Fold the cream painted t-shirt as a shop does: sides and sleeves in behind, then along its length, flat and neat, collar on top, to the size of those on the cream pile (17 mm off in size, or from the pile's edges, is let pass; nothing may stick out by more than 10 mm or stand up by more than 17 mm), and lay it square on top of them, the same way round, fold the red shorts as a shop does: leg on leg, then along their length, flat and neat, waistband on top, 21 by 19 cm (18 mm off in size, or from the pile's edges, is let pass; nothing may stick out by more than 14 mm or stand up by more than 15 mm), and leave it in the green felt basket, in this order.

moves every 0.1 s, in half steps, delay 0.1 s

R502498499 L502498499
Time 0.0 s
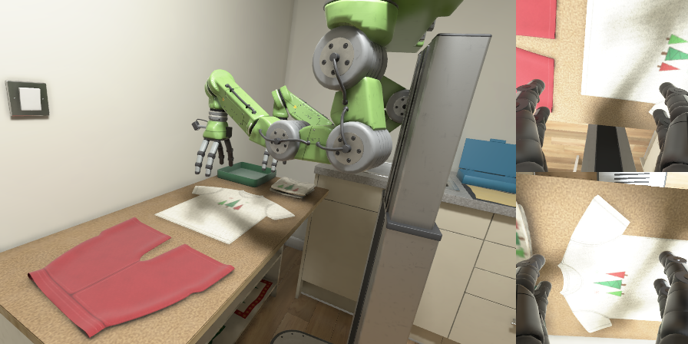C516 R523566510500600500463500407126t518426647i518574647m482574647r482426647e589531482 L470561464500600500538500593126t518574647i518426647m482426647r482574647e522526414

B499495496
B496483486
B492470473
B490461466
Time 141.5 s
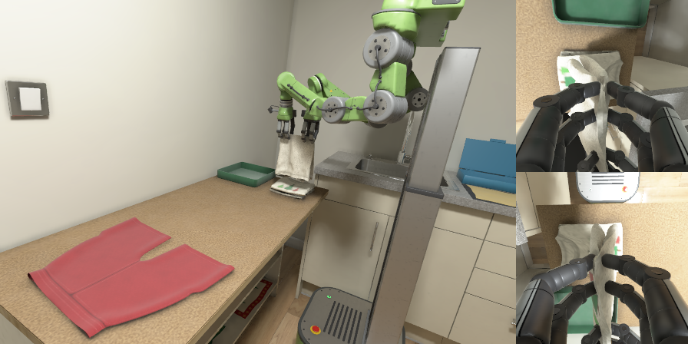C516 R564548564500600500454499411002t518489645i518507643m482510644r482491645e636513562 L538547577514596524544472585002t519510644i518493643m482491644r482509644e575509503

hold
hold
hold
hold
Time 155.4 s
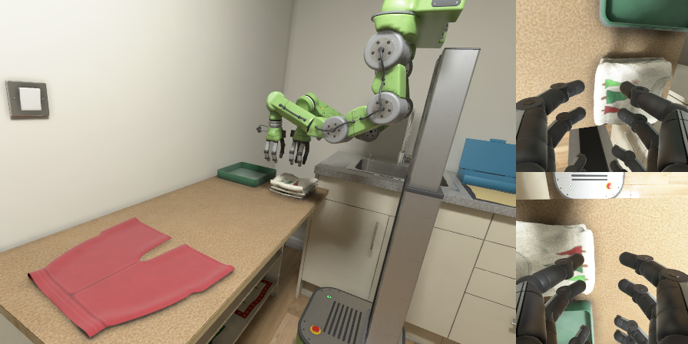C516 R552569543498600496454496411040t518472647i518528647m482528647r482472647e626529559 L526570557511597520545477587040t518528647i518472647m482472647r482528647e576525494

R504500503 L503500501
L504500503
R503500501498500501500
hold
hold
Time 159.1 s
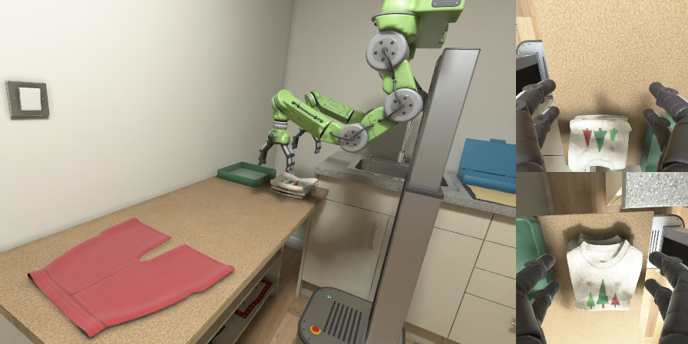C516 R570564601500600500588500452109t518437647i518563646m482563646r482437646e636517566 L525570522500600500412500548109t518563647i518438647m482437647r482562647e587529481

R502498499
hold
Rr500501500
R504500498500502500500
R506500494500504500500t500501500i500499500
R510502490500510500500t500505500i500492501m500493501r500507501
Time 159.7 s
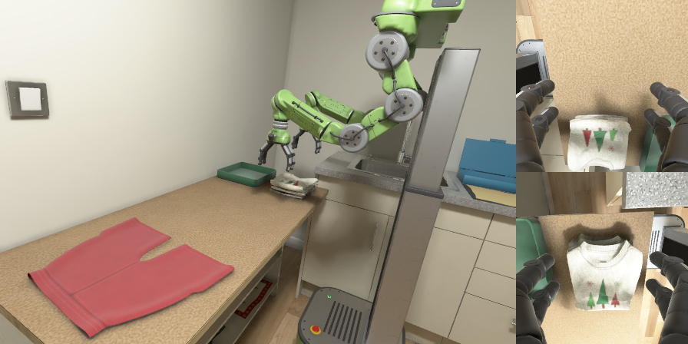C516 R570565601500600500587500451109t518437647i518563646m482563647r482437646e637517565 L525569522500600500412500548110t518563647i518438646m482437646r482562647e587529481

R515502485500516500500t500502500i500497500m500498500r500503500
R519506481500522500500t500504500i500493501m500494501r500507501
R522508477500526500500t500511501i500483501m500483501r500518501
R524510473500532500500t500502500i500498500m500497500r500502500
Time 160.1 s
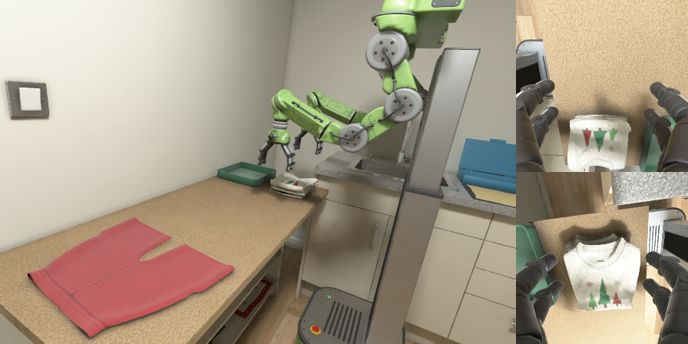C516 R573565598500600500581500441099t518441647i518557647m482558647r482443647e641518563 L525569522500600500412500548110t518563647i518438646m482437646r482562647e587529481

R527510470500536500500t500501500i500497500m500497500r500503500
R530514468499538498500t500509500i500486499m500487499r500514499
R528516469499538498500t500501499i500499499m500499499r500500499
R526518468500538500500t500501499i500500499m500500499r500500499
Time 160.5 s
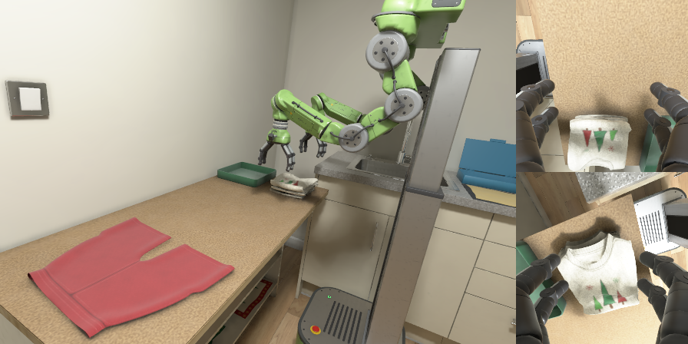C516 R577568593500600500565500424086t518447647i518549647m482550648r482451647e646520561 L525569522500600500412500548110t518563647i518438646m482437646r482562647e587529481

R524520469500536500500t500499499m500504499
R524520469500536500500t500503500 L502500499
R523520471498536501500i500498500m500498500r500502500
R520520471498536501500t500504500i500496500m500496500r500504500
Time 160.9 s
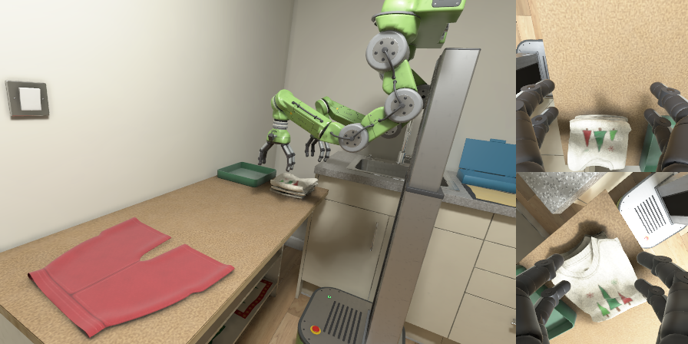C516 R583572586500600501540501408082t518450646i518548647m482548646r482451647e654524558 L525570522500600500412500548110t518563647i518438646m482437646r482562647e587529481

R519522472500536500500t500510500i500485500m500486500r500515500
R519522472499536498500t500505500i500496500m500496500r500504500
R518524470499536498500i500497500m500496500r500504500
R515526469500538500500t500499500i500499500m500499500r500501500
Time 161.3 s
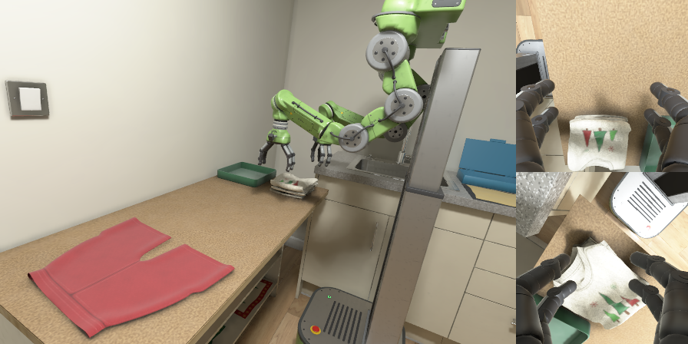C516 R586577580500600500515500401066t518458647i518540647m482540647r482460647e659527557 L525570522500600500412500548110t518563647i518438646m482437646r482562647e587529481

R515530469500538500500t500506500i500490499m500490499r500510499
R513532470498538501500t500502500i500498500m500498500r500502500
R514532472498538501500t500505500i500496500m500496500r500503500
R512532473498536501500t500505500
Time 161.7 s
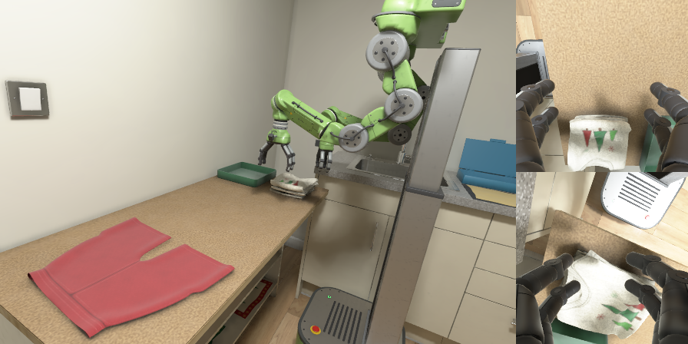C516 R589583574500600500488500401059t518460647i518535646m482536646r482465646e664531558 L525570522500600500412500548110t518563647i518438646m482437646r482562647e587529481

R509534475500534500500i500497500m500497500r500503500e517502507
R506536478500528500500t500502500i500499500m500499500r500501500e513502507
R507536483500524500500t500507499i500488498m500488498r500512498
R505534488498520501500t500502500i500499500m500499500r500501500
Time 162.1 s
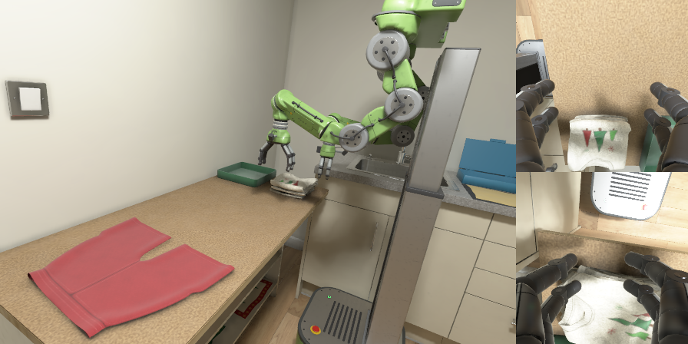C516 R591591569501600500466501406053t518465647i518534647m482534646r482466647e667532559 L525570522500600500412500548110t518563647i518438646m482437646r482562647e587529481

R502532492498516501500t500508499i500490499m500490499r500510499
R503534496500512500500t500499500i500505501m500505501r500495501
R501534497501510502500
R501530497501508502500
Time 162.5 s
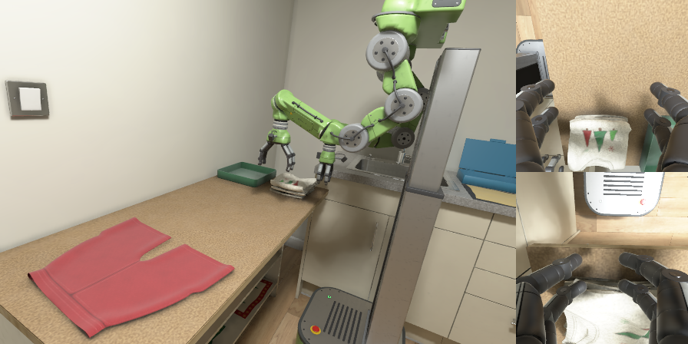C516 R591597568501600500456500410040t518471646i518527646m482527646r482473646e667533559 L525570522500600500412500548110t518563647i518438646m482437646r482562647e587529481

R501526497
R502520499500502500500m500501500r500499500
R502516499500502500500
R500510500
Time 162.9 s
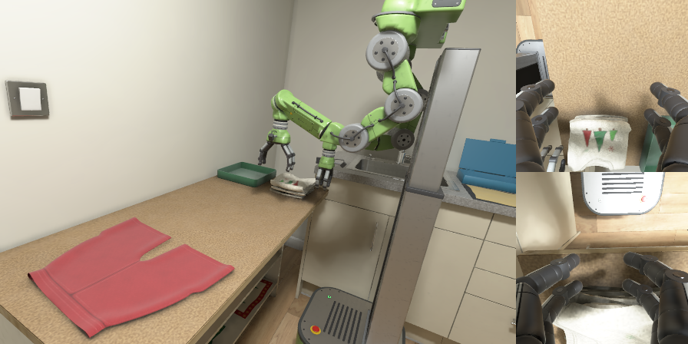C516 R591603568500600500453500412049t518468646i518533647m482533647r482467647e667535559 L525570522500600500412500548110t518563647i518438646m482437646r482562647e587529481

R500506500
R498502501
R495500503
R491500505
